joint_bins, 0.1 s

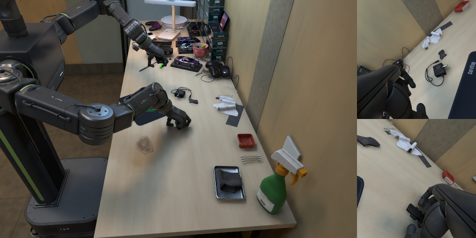R joints 80 30 -98 92 43 -68 83, 596 -93 -1, 0 1 -100, 99 -12 0, 25, tips 14 13 90, 14 66 91, 5 37 62, -8 34 56, -18 33 50. L joints 112 55 -116 120 61 -63 73, 519 201 125, 0 0 -100, -100 0 0, 20, tips 13 -16 91, 14 -62 92, 5 -36 62, -8 -34 55, -18 -33 50. Torso joints 588. Camera 538 -867 696, 6 76 -64, 100 -7 0

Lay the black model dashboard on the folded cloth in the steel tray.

128 128 128 128 128 128 128 60 128 128 128 128 128 128 128 128 128 128 128 128 128 128 128 128 128 128 128 128 128 128 66 128 128 128 128 128 128 128 128 128 128 128 128 128 128 128 128
